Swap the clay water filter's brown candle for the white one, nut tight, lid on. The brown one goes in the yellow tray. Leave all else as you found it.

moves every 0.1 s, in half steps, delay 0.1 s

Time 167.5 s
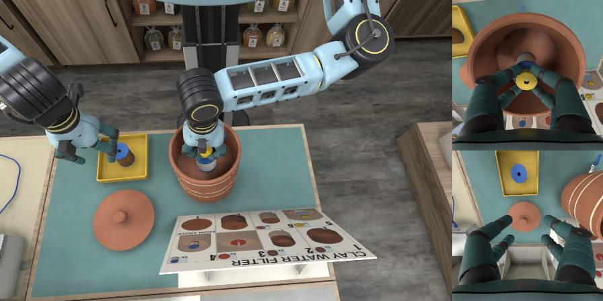C566 R438632311500600499600500507046t519469631i519532631m481532631r481469631e384579365 L497645317501600500600499497009t518511630i519486630m481485631r481513630e568590346

Lt500495498i500510496m500511496r500489496
Lt500494498i500510496m500511496r500489496
hold
Lt500493497i500510496
Li500511496m500512495r500488495
hold
Lr500487495
Li500512495m500513495
Lt499493497
L501498503500506500500r500486494
L501498503500526500500i500513494m500514494
L501498503500552500500
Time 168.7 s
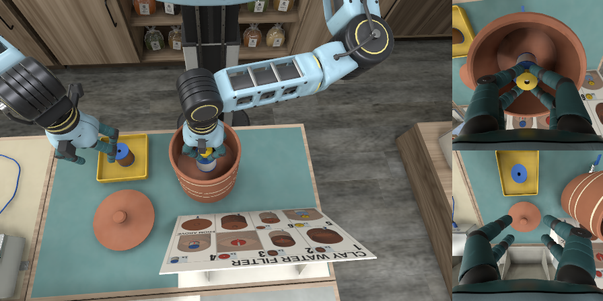C566 R438632311500600499600500507046t519469631i519532631m481532631r481469631e384579365 L497645317501600500600499495007t519510630i519487630m481487630r481512630e567590346

L501498503500588500500t500492497
L501498503500614500500i500513495r500485494
L503498503502632501500m500514494r500485493
L503498503502640501500i500514494
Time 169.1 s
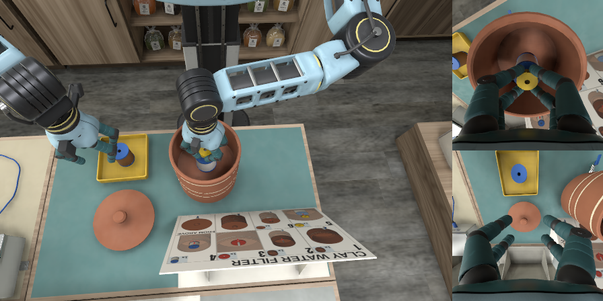C566 R438632311500600499600500507046t519469631i519532631m481532631r481469631e384579365 L496645317501600500587499451006t519510630i519488630m481487630r481511630e568588345

L503498503502642501500
L503498503500642500500
L503498503500642500500
L503498503500644500500
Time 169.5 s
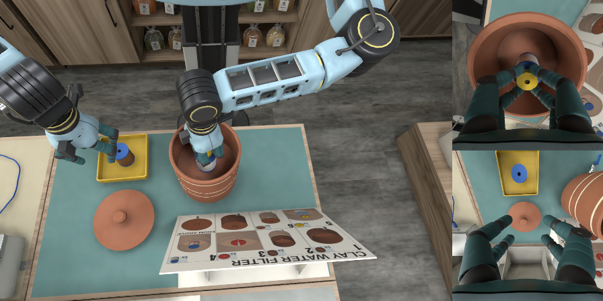C566 R438632311500600499600500507046t519469631i519532631m481532631r481469631e384579365 L496645317501600500529500404006t519510630i519488630m481488630r481511630e568585345

L503496503502644501500
L503496503502644501500
L503496503502642501500
L503496503501642503500
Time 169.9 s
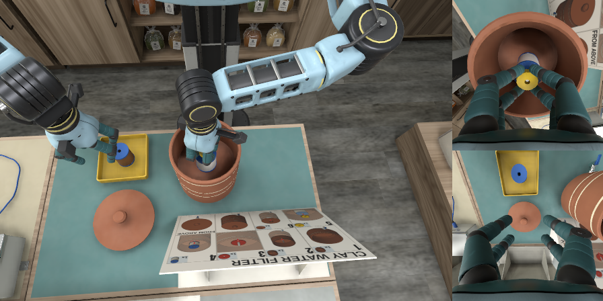C566 R438632311500600499600500507046t519469631i519532631m481532631r481469631e384579365 L496645317501600501453501412006t519510630i519488630m481488630r481511630e568583344

L503498503499642502500
L503498503499644502500
L503498503500644500500
L503498503500644500500
